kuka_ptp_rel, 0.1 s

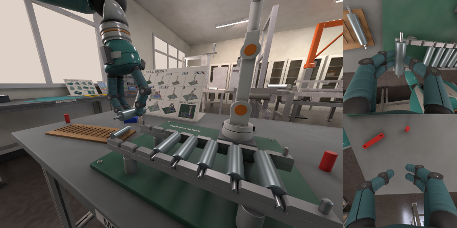R joints 94 130 -56 132 119 -89 60, 301 -402 192, 0 0 -100, 86 -51 0, 24, tips 0 -21 145, 12 20 146, -12 19 146. L joints 117 60 -82 107 -72 78 -46, 461 81 101, -8 -15 -98, -44 -88 17, 16, tips 0 17 144, 12 -16 146, -12 -16 146. Torso joints 400. Base. Head -2 15. Camera 191 -3 164, 97 -3 -26, -3 -100 0

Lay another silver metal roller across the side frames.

R: GRIP(24.0)
L: PTP_REL {A1 -0.63, A2 -1.45, A3 0.13, A4 1.57, A5 -0.80, A6 -1.51, A7 1.68}
L: GRIP(0.8)
